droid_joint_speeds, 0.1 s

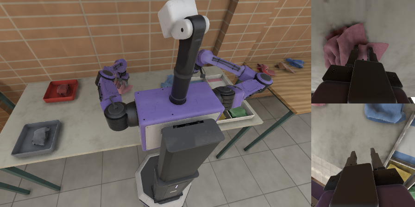R joints 70 81 118 132 -56 -88 53, 415 -212 1016, 19 37 -91, 42 -87 -27, 44. L joints 88 16 59 41 -44 -80 19, 657 211 817, 0 0 -100, -43 -90 0, 31. Torso joints 752. Base. Camera -306 190 1667, 63 -17 -76, -23 -97 3

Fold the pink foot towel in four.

[0.00, 0.00, 0.00, 0.00, 0.00, 0.00, 0.00, 0.53, -0.01, -0.01, 0.00, -0.02, 0.01, 0.00, -0.01, 0.78, 0.000, 0.000, 0.000, 0.00]
